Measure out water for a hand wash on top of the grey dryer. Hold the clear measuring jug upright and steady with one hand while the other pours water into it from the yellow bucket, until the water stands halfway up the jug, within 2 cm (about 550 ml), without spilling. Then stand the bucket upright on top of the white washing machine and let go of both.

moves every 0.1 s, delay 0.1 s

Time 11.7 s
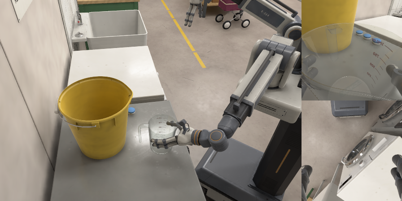C540 R563629584500600501442500419126t500425646i512574647m488574647e586580579 L515693432419534548551500586122t500570645i512431646m488431647e580662420

Lt500503500
hold
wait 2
R500500499
R498500497499500501500
R494501492497499502500 L503498498
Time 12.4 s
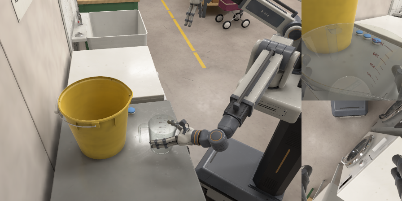C540 R563630583499600500442500419126t500425646i512574647m488574647e586580579 L515693432419534548551500586126t500575645i512426646m488426647e580662420

R491502488496498503500 L507497496
R488504482495498503500 L514494493500499500500
R485506477493498504500 L519491491
R482507471491498505500 L524487488
R480507465489498506500 L527484486500501499500
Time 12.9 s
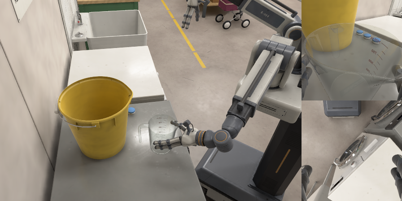C540 R557632575495600492445490417126t500425646i512574647m488574647e582582576 L520691428418534547550500587126t500575645i512426646m488426647e585660418

R479508458487498506500 L527472489499505494500
R478509452484499506500 L524458494498509488500
R479509447482499506500 L519449500497512482500
R480509443480500505500 L514447504495513480500
R483507440478501504500 L507448509493512479500
